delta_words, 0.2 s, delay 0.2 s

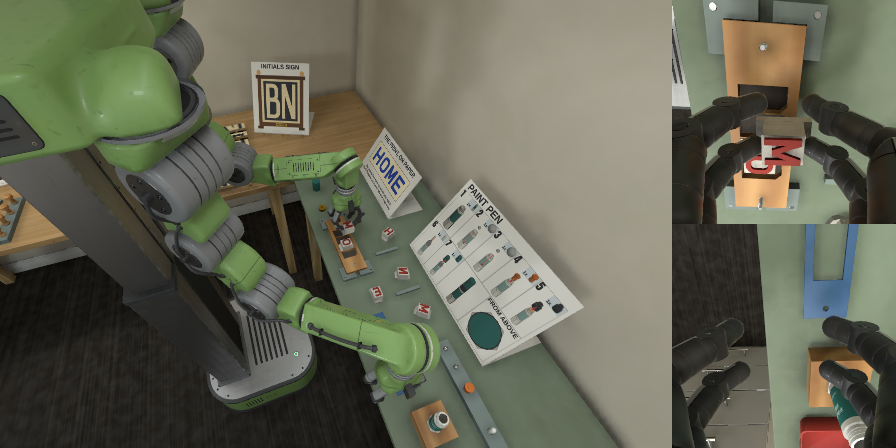R 117 806 179, 0 100 0, 95 0 33, 55, tips 18 -36 147, 18 35 147, -18 35 146, -18 -35 147. L 22 845 692, 1 100 0, 93 -1 37, 24, tips 18 20 147, 18 -20 147, -18 -23 148, -18 22 147. Base. Camera 920, -1 78 63, 100 1 0

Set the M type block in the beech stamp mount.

R right 1 open 1t500499500i500500500m500500500r500500500 L left 16 up 5 near 19 cw 2 tipleft 1 close 1t500500500i500500500m500509497r500492497 B500500500
